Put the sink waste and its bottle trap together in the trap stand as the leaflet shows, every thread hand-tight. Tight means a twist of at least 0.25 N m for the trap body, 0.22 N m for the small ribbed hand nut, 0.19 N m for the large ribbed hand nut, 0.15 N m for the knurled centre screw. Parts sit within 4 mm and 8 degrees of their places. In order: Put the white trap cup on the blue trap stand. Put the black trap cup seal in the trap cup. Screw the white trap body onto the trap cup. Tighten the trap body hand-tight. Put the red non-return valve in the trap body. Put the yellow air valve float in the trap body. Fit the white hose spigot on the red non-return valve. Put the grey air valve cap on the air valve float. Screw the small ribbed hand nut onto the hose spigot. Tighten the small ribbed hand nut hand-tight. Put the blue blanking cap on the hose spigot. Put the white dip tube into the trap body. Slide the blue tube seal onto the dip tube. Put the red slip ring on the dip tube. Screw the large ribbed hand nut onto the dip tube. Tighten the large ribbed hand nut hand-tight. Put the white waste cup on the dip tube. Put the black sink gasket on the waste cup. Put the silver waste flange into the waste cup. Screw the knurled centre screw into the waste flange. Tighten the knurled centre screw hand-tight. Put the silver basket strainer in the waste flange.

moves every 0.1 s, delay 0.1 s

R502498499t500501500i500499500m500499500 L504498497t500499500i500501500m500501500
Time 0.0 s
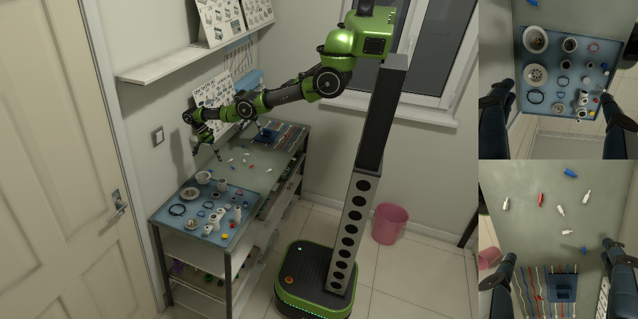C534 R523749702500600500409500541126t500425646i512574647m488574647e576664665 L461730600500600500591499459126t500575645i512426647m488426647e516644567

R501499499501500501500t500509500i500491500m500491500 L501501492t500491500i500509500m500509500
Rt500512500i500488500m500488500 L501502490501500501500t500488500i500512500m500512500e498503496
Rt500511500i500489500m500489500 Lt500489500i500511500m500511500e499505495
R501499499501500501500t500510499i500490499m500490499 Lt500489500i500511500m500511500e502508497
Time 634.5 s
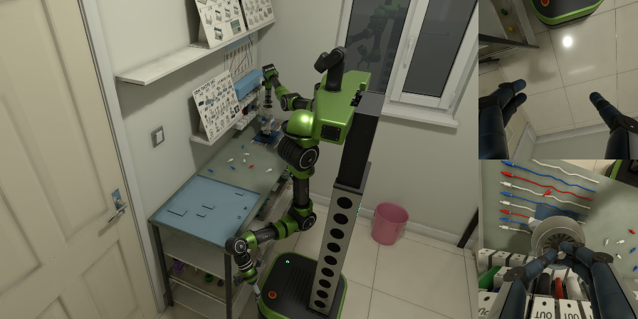C534 R556727776501600492488492401002t500491645i512511646m488509647e581691684 L512808453500600500568500427097t500558646i512443647m488443647e574754510

hold
hold
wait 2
R499498497
R499498496
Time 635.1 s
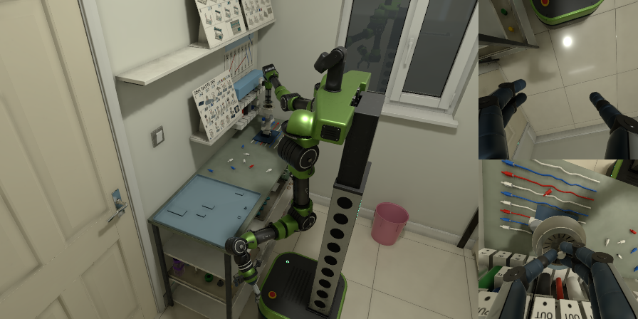C534 R556727776501600492488492401003t500490645i512511646m488509647e581691684 L512808453500600500568500427097t500558646i512443647m488443647e574754510

hold
hold
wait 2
R501500498
R501501498501500501500
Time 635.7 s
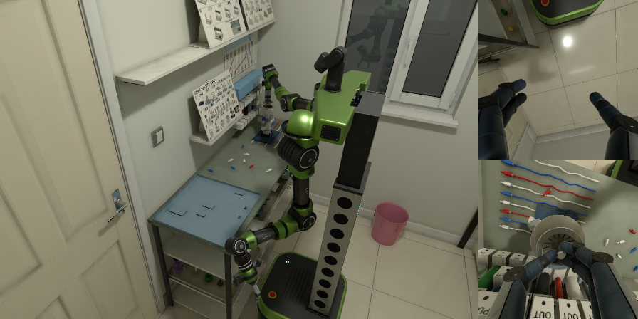C534 R556727776501600492488492401003t500490645i512511646m488509647e580692683 L512808453500600500568500427097t500558646i512443647m488443647e574754510

R501503498502500502500
R501504499502500502500
R501504499502500502500
R501504499
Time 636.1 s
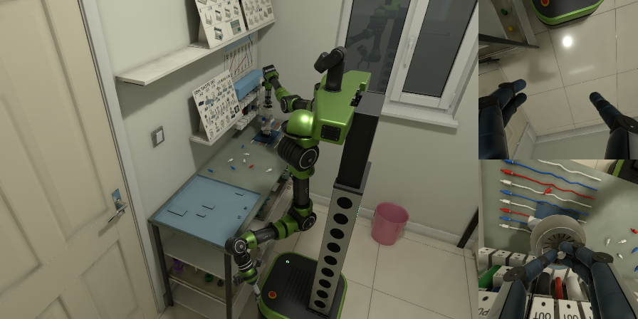C534 R556728776500600493488493401003t500490645i512511646m488509647e581694683 L512808453500600500568500427097t500558646i512443647m488443647e574754510

R501505498
R501505498
R500505498
R500505498
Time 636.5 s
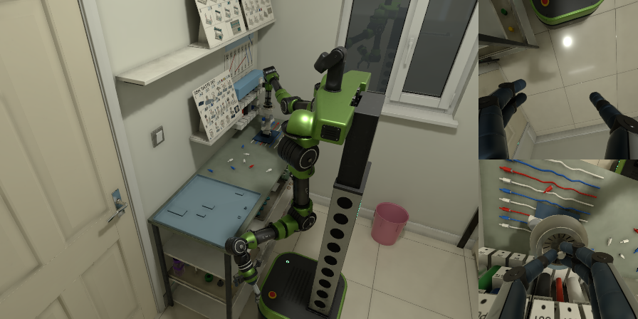C534 R556730776499600494488494401003t500490645i512511646m488509647e581696682 L512808453500600500568500427097t500558646i512443647m488443647e574754510

R500505498
R501505498
R501505499
R501505499
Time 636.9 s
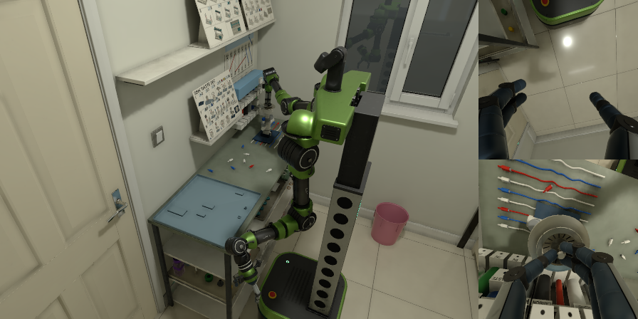C534 R556732776499600494488494401003t500490645i512511646m488509647e582697682 L512808453500600500568500427097t500558646i512443647m488443647e574754510

R501505499
R500505498
R500504498
hold
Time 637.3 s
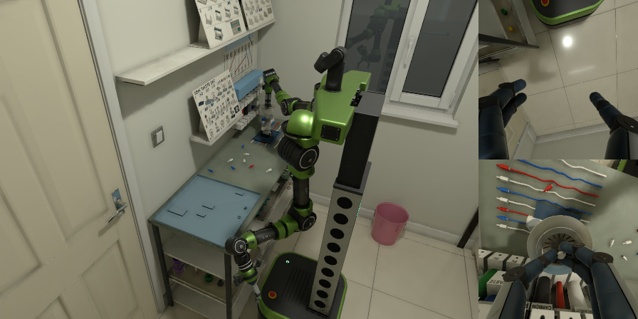C534 R556734776499600494488494401003t500490645i512511646m488509647e582697682 L512808453500600500568500427097t500558646i512443647m488443647e574754510

hold
Ri500496499m500498499
Rt500501500i500498500m500499500
Rt500499500i500501500m500501500
Rt500498500i500502500m500502500
Rt500497500i500503500m500503500
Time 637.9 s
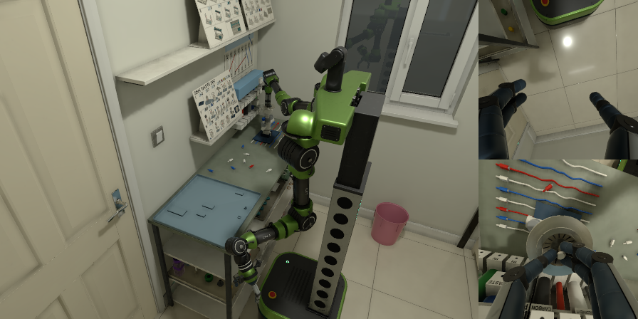C534 R556734776499600495488494401004t500489646i512511646m488509647e582697682 L512808453500600500568500427097t500558646i512443647m488443647e574754510

Rt500497500i500504500m500504500
Rt500497500m500504500
hold
Rt500498500i500499500
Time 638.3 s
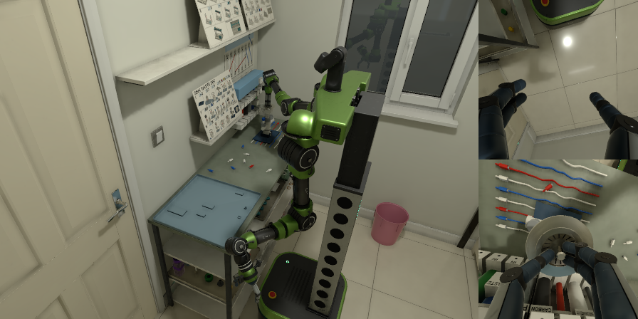C534 R556735776499600494488494401011t500486646i512515646m488513646e582698681 L512808453500600500568500427097t500558646i512443647m488443647e574754510

R501491498501500500500i500499500
R501481498503500499500
R501472498504500499500
R500467498505500498500
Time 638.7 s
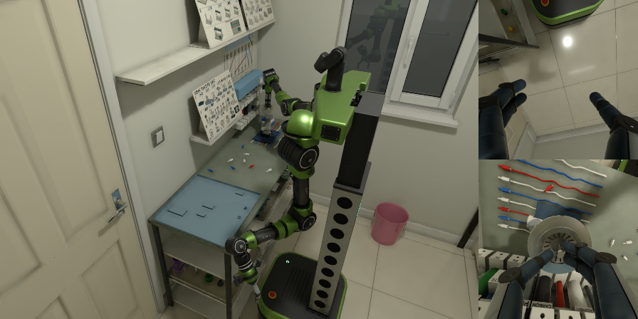C534 R556732776499600496488496401013t500484646i512514646m488514647e582698681 L512808453500600500568500427097t500558646i512443647m488443647e574754510

R500472498
hold
hold
hold
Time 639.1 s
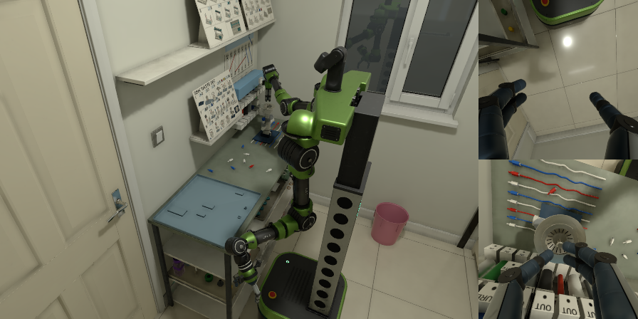C534 R556725776501600500488500401013t500484646i512514646m488514647e581697681 L512808453500600500568500427097t500558646i512443647m488443647e574754510

hold
hold
R502492494
R504486487
R509482469
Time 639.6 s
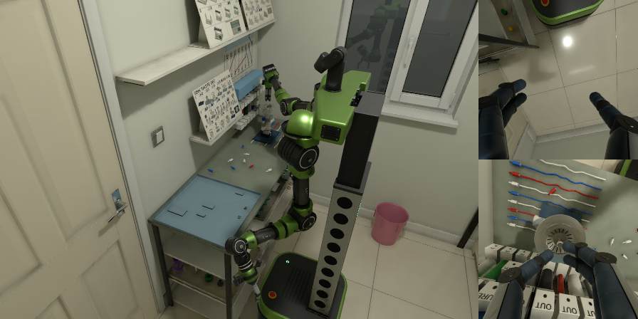C534 R556724776501600500488500401013t500484646i512514646m488514647e581697681 L512808453500600500568500427097t500558646i512443647m488443647e574754510

R515482451
R520481435
R523481426500500501500
R524481423
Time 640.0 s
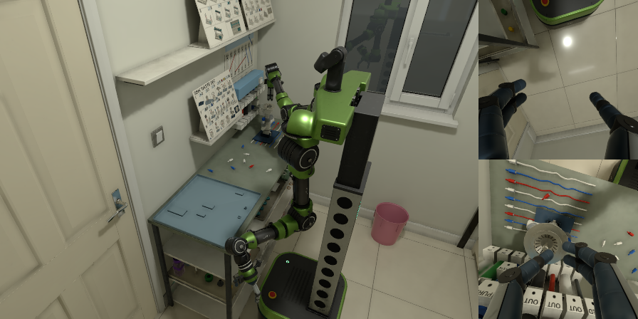C534 R560719764500600501488501401013t500484646i512514646m488514647e582708676 L512808453500600500568500427097t500558646i512443647m488443647e574754510

R523482426
R519485439
R514489455
R509493473
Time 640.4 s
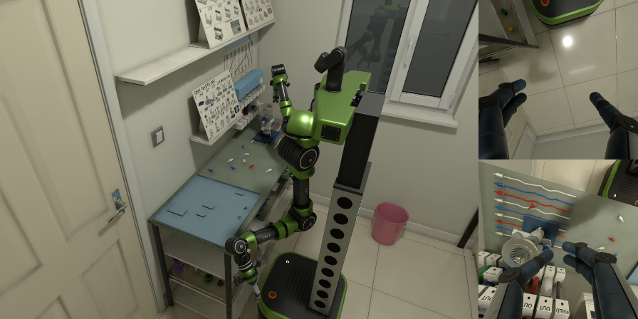C534 R567713742499600502488501401013t500484646i512514646m488514647e585720668 L512808453500600500568500427097t500558646i512443647m488443647e574754510

hold
R502498494
hold
hold
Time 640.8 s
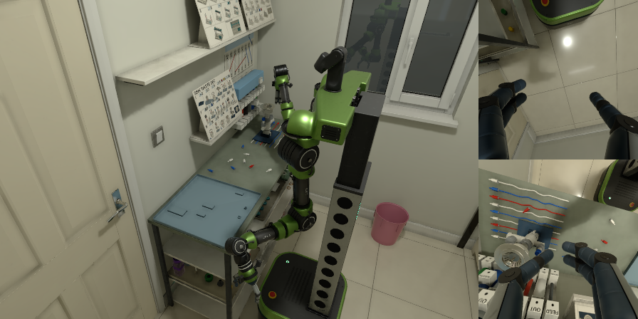C534 R568711735500600501488501401013t500484646i512514646m488514647e585723666 L512808453500600500568500427097t500558646i512443647m488443647e574754510

hold
Rt500492500i500509501m500509500
Rt500483500i500517501m500517500
Rt500476500i500524500m500524500
hold
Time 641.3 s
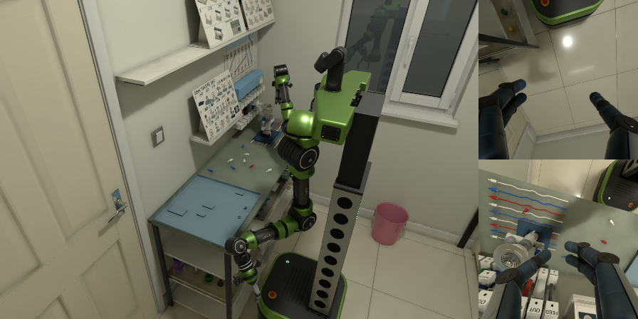C534 R569712735500600500488500401026t500477646i512521647m488521647e585723666 L512808453500600500568500427097t500558646i512443647m488443647e574754510

hold
hold
hold
hold
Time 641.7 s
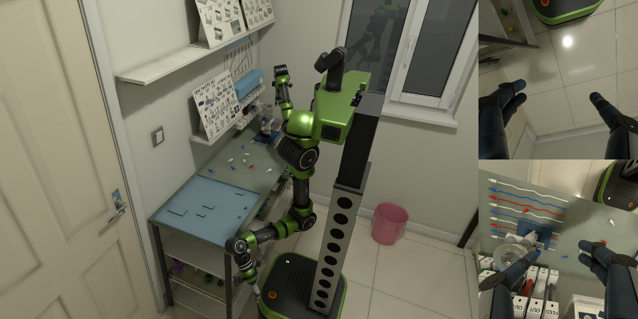C534 R568712735500600500488500401062t500459646i512539646m488539647e585723666 L512808453500600500568500427097t500558646i512443647m488443647e574754510

hold
hold
hold
hold
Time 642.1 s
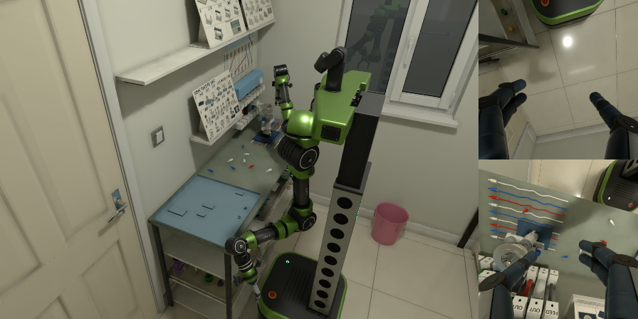C534 R568712735500600500488500401063t500459646i512539646m488539647e585723666 L512808453500600500568500427097t500558646i512443647m488443647e574754510

hold
hold
hold
hold
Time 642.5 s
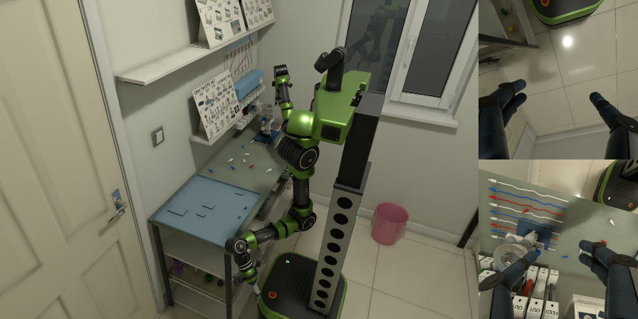C534 R568712735500600500488500401063t500459646i512539646m488539647e585723666 L512808453500600500568500427097t500558646i512443647m488443647e574754510

done
